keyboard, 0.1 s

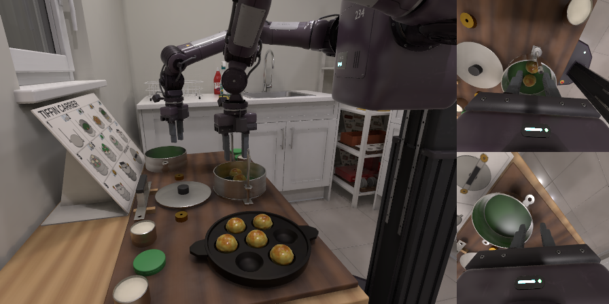R -196 241 914, 0 100 0, 43 0 90, 30. L 18 236 692, 0 100 0, 94 0 34, 43. Base. Camera 1115, -1 31 95, 100 2 0

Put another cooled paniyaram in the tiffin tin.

L> a1 r7 s9 q3 x1
